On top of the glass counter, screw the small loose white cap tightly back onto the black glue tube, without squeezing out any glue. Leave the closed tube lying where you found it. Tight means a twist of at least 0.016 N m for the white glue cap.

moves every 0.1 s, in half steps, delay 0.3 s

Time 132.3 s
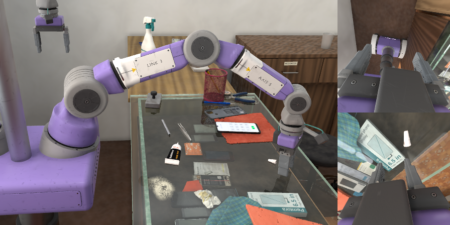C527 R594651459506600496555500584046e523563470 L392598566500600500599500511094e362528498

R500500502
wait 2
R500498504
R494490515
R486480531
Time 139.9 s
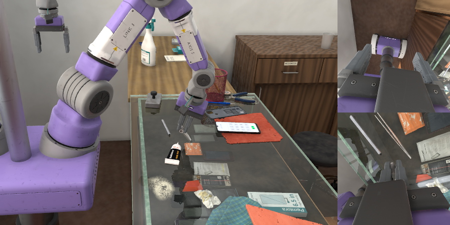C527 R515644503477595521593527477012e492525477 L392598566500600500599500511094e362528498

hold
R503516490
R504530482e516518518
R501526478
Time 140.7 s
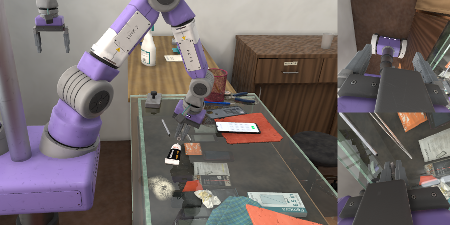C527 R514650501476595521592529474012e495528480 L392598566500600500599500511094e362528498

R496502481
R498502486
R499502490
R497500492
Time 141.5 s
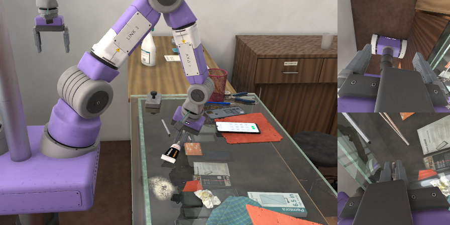C527 R513652494476595521592529475012e496528478 L392598566500600500599500511094e362528498

R502500504495504477500
R502500504496502483500
R502500504497500488500
hold
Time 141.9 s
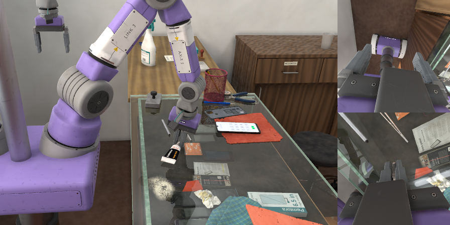C527 R513652493487597519595518474012e493525475 L392598566500600500599500511094e362528498

R500500502
hold
hold
R500500500500502500540
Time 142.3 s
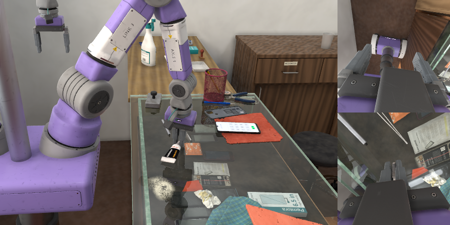C527 R513652494500599517596505472012e491523474 L392598566500600500599500511094e362528498

hold
R500500500500500500500
hold
hold
hold
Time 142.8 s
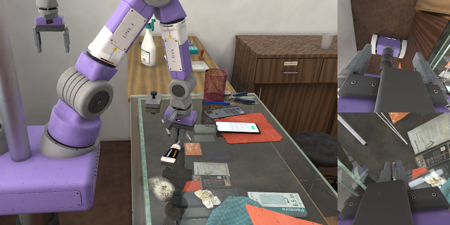C527 R513652494500599517596505471012e491524474 L392598566500600500599500511094e362528498

hold
hold
R498502496498500500497
R493506475490502501500
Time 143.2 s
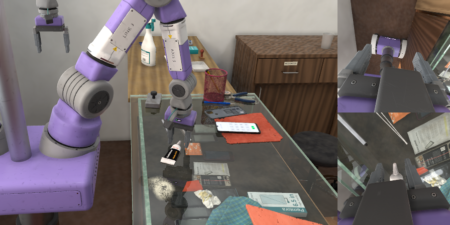C527 R513652494500599517596505471052e491524474 L392598566500600500599500511094e362528498

R485508454480504500500
R482508449478504499500
R487508458482504500497
R493506475490504501500
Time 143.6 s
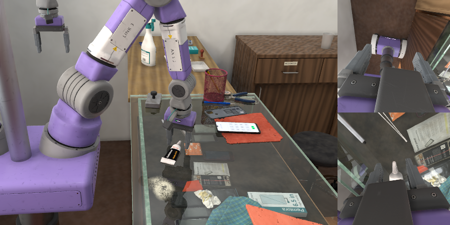C527 R513653491500599514596504471052e491524475 L392598566500600500599500511094e362528498

hold
R500500498498500500500
R500500500498500500497
R500500502500500500500
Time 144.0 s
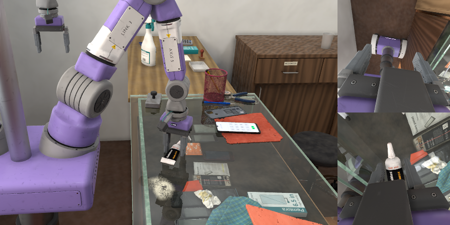C527 R510654483500600501595501467046e489524479 L392598566500600500599500511094e362528498

R500500500500500500497
hold
R500500500500500500497
hold
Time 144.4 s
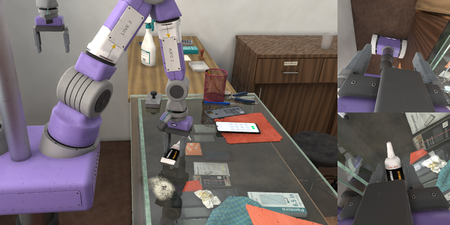C527 R510654483500600500594500467043e488524480 L392598566500600500599500511094e362528498

R500500500500500500497
R500500500
R500500500500500500497
hold
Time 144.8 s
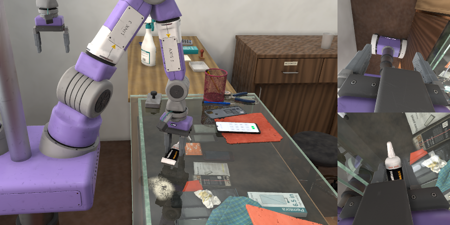C527 R510654483500600500594500467037e488524480 L392598566500600500599500511094e362528498

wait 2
R498484502501484506500 L525502491500486496496
R497466506502466514500 L553504480501472492490
R496456514506454521500 L574506471503462488500
R493454521507444523500 L589508466502452484491
R494462534509440523500 L597510463500448484500
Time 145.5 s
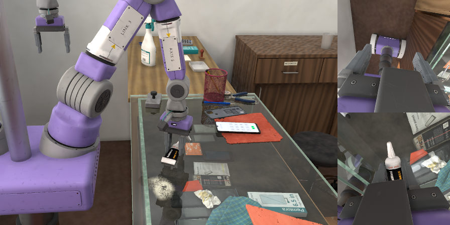C527 R509653483498600501596502472035e488523479 L394598565501600500599499516094e362527498

R493474543511442525500 L599510463498448484494
R494482552515442526500 L599510465496448481500
R495484560519442524500 L597508465496448481493
R495486562523444525500 L595508463494450481500
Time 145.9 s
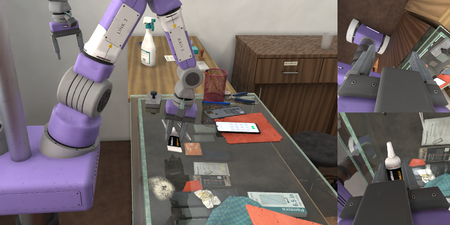C527 R508643488481598502597519513035e485520475 L413600558511599504587489548078e368524494

R492488564525446525500 L595508461492450481494
R494488566527446525500e519534543 L597508463490450481500
R494488566531448524500e519536541 L599508463490450479494
R494488564533450524500 L597508465488450478500
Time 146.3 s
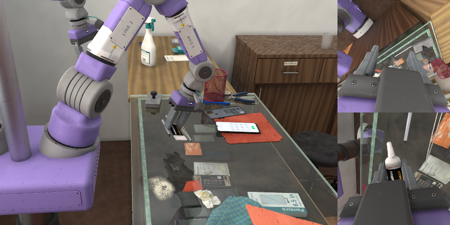C527 R507640498464593501580530551035e489525482 L432601551521597507563481575065e376523490

R494486564535450524500 L595508463486450478493
R494486566538452523500 L597508463485452478500
R496486564540456523500 L597510465484452478492
R497486562540460523500 L594514469481448476500
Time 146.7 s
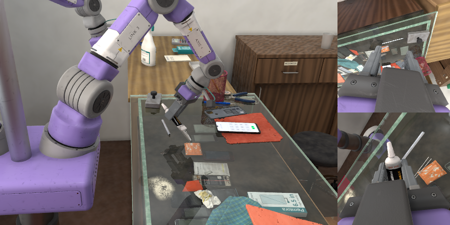C527 R505637515444583502541526587035e494533491 L456604542534593510522481596053e387524486

R496488554538464521500 L594520473477446473496
R497492542530474516500 L585532482479452475500
R499494528521484511500 L570542490484464480500
R498496514509492505500 L548538500488476486500
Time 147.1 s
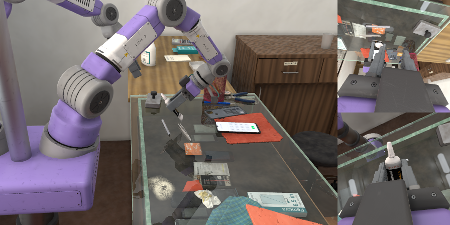C527 R504634529429571502505502600035e499543497 L478606534545588514482494598038e398527481

L526530505491484491500
L509516505497492494500
L502506500498498498497
hold
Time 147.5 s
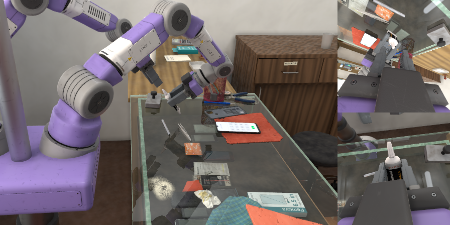C527 R504632535423564502491486599035e502548499 L494614532553583517454512588034e408534481

hold
hold
hold
hold
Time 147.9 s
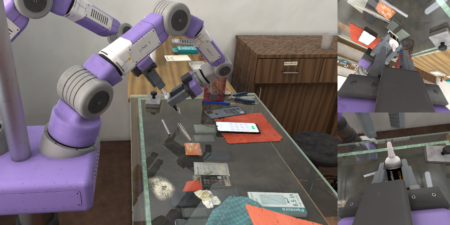C527 R504632536423564502491486599035e502548499 L495616532555582517451515586034e409535482

hold
L507510505
L515522508500500500497
L521530509498500500500
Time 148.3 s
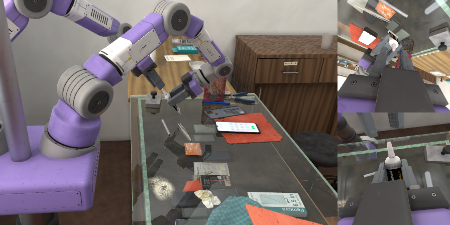C527 R504632536423564502491486599035e502548499 L495616532555582517452515586031e409535482

L521530507498500500497
L517524506
L511518505500502500500
L506510503
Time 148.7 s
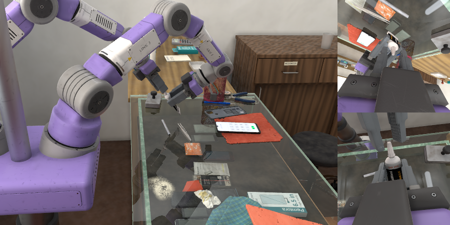C527 R504632536423564502491486599035e502548499 L499621534555582516452515586025e412539484

hold
hold
L500500500500500500497
hold
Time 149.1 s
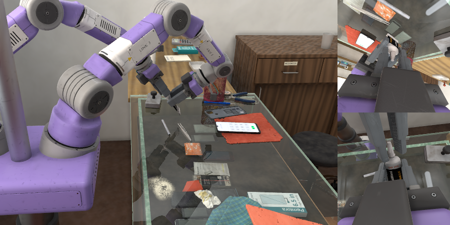C527 R504632536423564502491486599035e502548499 L501624535555582515452515587025e415543486

hold
hold
L500498500500500500497
hold
L500500500500500500497
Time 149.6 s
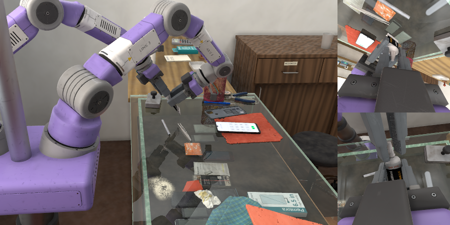C527 R504632536423564502491486599035e502548499 L501624535555582515452515587022e415543486

hold
L500500500500500500497
hold
L500500502500498500497
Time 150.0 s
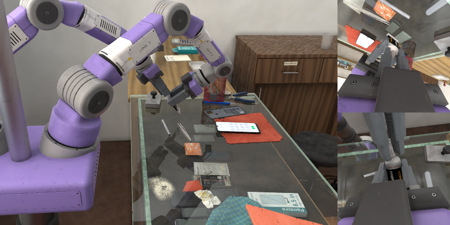C527 R504632536423564502491486599035e502548499 L501624535555582515452515587016e415543486

hold
L500500502500500500497
hold
hold
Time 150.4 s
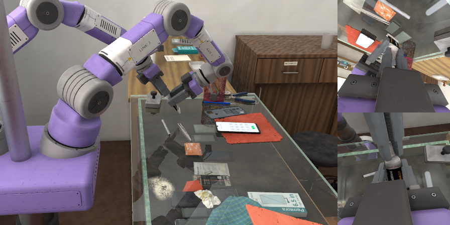C527 R504632536423564502491486599035e502548499 L501624535555582515452516586013e415543485

R500500498500498500500 L500500502516524504497
R500500498498496500500 L500500502533550510500
R500500500496494500500 L500500502549570514500
R500500498496492500500 L500500502559586515500
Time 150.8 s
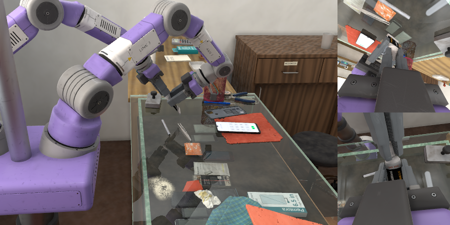C527 R504632536423564502491486599035e502548499 L501624535555582515454514588012e415543486

R500500498496490498500 L500500500561594515500
R500500498494490497500 L500500502562594518500
R500500498494492499500 L500500502562594518500
R500500498496492500500 L500500502562594518500e478508530
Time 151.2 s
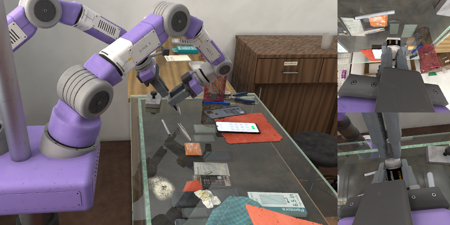C527 R504632536423564497486488598035e502549500 L501624535555582515510475596012e412544489

R500500498496492498500 L500500502562594518500
R500500498494492497500 L500500502563594516500
R500500498494492499500 L500500502563594516500
R500500498494490499500 L500500502562594518500
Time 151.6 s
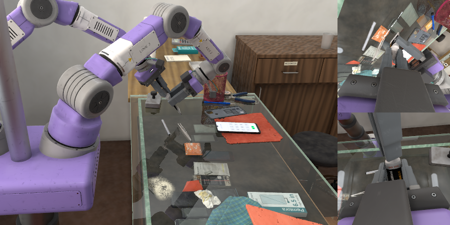C527 R504632536425565490480492598035e501551502 L501624535554583515571445545012e409545494

R500500498496490500500 L500500502562594518500
R500500498496492500500 L500500502562592518500
R500500498494492497500 L498500502562592518500
R500500498494492497500 L500500502562594518500
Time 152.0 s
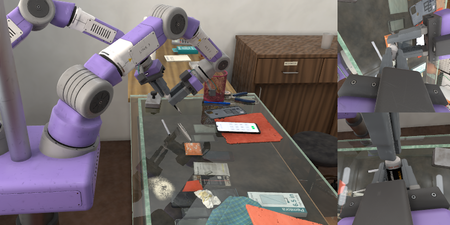C527 R504632535426565482474497596035e500552504 L501624535555582515580454461012e405547499

R500500498496492500500 L500500502560594517500
R502500498496492500500 L500500502560592517500
R500500498494492497500 L500500502562592518500
R500500498494492497500e504508502 L500500500562594518500
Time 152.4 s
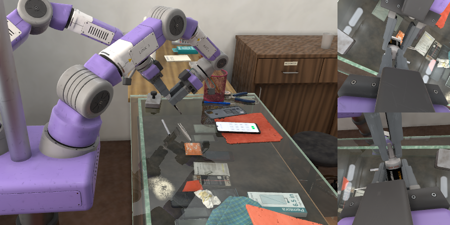C527 R504632535428565475468501595035e500554506 L501624535555582515532496405012e402550504

R500500498494492499500 L500500500563594516500
R502502498496492500500 L500502500563592516500
R502500500496492500500 L500500502562592518500
R500500500494492497500 L498500502562594518500
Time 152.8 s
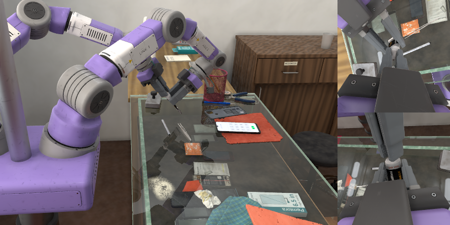C527 R504632535431565468463505593035e499555508 L501624535554583515461540417012e400554508

R500500500494492497500 L498500502562594518500
R500500498496492500500 L498500500562592518500
R502500498496492500500 L500500500559588515500
R502500498496494498500 L500500500555582515500e492520513
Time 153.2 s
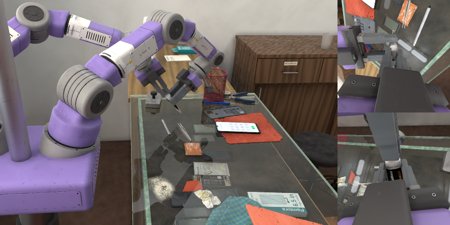C527 R504632535434564462457509590035e499557509 L501625535555582515418556488012e398558511

R500500500496494498500 L498500502547570514500
R500500500496494500500 L498500502539558511500
L500500500531546510500
R502500498498498500500 L500502500521534507500
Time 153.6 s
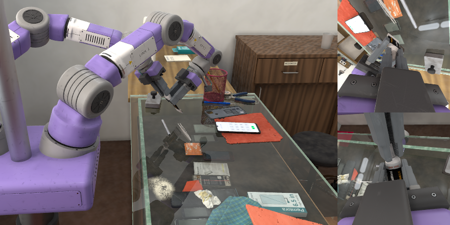C527 R504632535436564457453513587035e498559511 L501625535555582515430535562012e397562513

L500502500512518503500
R500498500500498500500 L498500502504504500520
L498500500
hold
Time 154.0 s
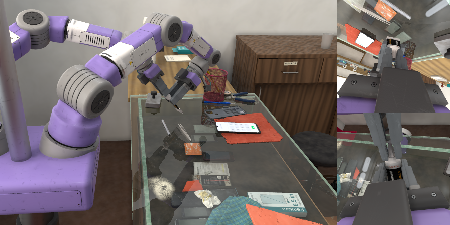C527 R504632535437563454451514586035e498560512 L501625535555582515451517585012e396564514

hold
R500500500
hold
hold
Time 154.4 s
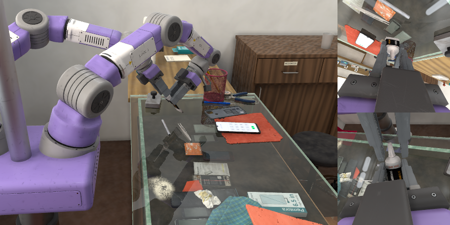C527 R504632535438563453450514586035e497560512 L501625535555582516452516586032e396563514

hold
L480472496
R500500498498502498500 L461440489
R500502484493510487500 L447422486
R502506468489520476500 L446418483
R503510454484532466500 L453430486
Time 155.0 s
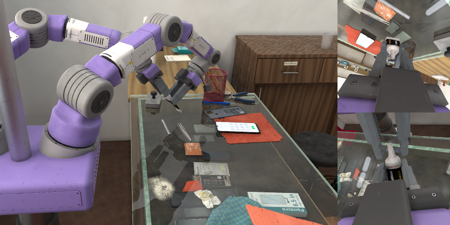C527 R504632535438563453450514586035e497560512 L501624535555582515452516586032e394561514

R504512446481540457500 L467448490e464476498
R505512442481544455500 L483474494
R505512442483546456500 L494492499
R507512442485548458500
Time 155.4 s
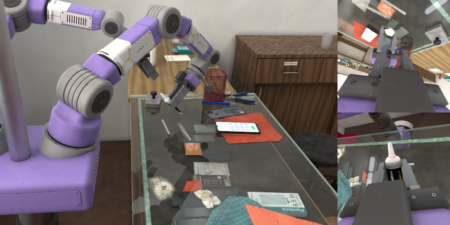C527 R505633528442569457467529590035e496551509 L488605531555582516452516586032e382549513

R507512442487550460500
R505512442488552462500
R505510442490552463500
R507510442492554465500e479460459
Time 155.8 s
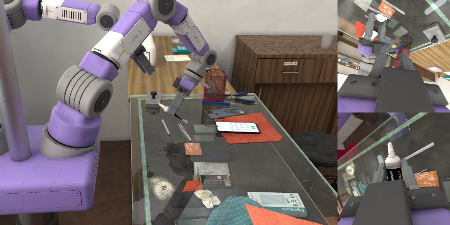C527 R506636515454582466513544589035e491537500 L486602531555582516452516586032e379548513

R507512442494556467500
R507512442496556467500
R507510444498558468500
R506510450502558470500
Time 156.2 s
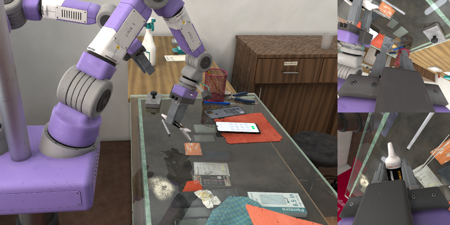C527 R507639504465590475553541574035e487528491 L486602531555582515452516586032e380548513

R505514454503558472500
R507524461505560474500
R506534466507558477500
R504538480508550481500
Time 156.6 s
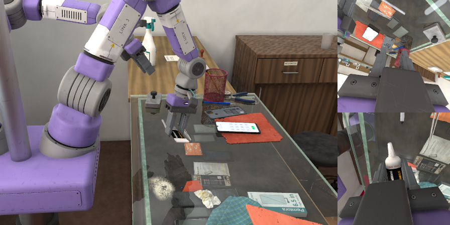C527 R509642490482598488591521536035e484521480 L486602531555582515452516586032e380548513

R505538495508540487500
R504532500505524493500
R502524500502510496522
R500514500
